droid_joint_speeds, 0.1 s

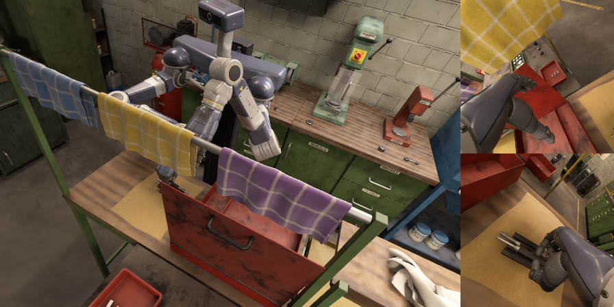R joints 14 75 -100 105 36 -86 94, 439 15 30, 0 0 -100, 100 3 0, 2, tips 18 33 107, 19 56 109, 7 45 65, -10 42 58, -22 41 53. L joints 24 98 -34 74 50 -116 28, 562 190 399, 0 0 -100, -100 0 0, 96, tips 15 12 123, 21 -106 124, 4 -106 125, -13 -107 122, -28 -104 102. Torso joints 555. Base. Camera 1013 450 873, -71 -24 -66, -44 89 15

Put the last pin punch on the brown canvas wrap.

[0.01, -0.06, -0.05, -0.05, -0.07, 0.06, 0.00, 1.00, 0.000, 0.000, 0.000, 0.000, 0.000, 0.000, 0.000, 0.000, 0.000, 0.000, 0.000, 0.000, 0.000, 0.000, 0.000, 0.00, 0.00, 0.00, 0.00, 0.00, 0.00, 0.00, 0.00, 0.000, 0.000, 0.000, 0.000, 0.000, 0.000, 0.000, 0.000, 0.000, 0.000, 0.000, 0.000, 0.000, 0.000, 0.000, 0.000, 0.000, 0.000, 0.00]
